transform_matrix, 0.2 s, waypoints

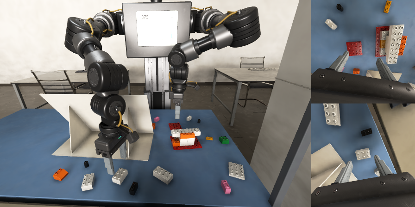R 621 -155 70, 0 0 -100, 93 -36 0, 62. L 335 92 108, 0 1 -100, 97 -23 0, 78. Base. Camera 996 -26 436, -92 1 -38, 2 100 -2
right matrix: 0.363 0.932 0.001 0.621 0.932 -0.363 0.001 -0.155 0.002 0.001 -1.000 0.070; gripper: 0.062
left matrix: 0.227 0.974 0.003 0.335 0.974 -0.227 0.005 0.092 0.006 0.001 -1.000 0.108; gripper: 0.078
base: 0.000 0.000 0.000

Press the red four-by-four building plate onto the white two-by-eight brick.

right matrix: 0.363 0.932 0.001 0.621 0.932 -0.363 0.001 -0.155 0.001 0.001 -1.000 0.070
left matrix: 0.091 0.996 0.002 0.321 0.996 -0.091 0.005 0.089 0.005 0.001 -1.000 0.107
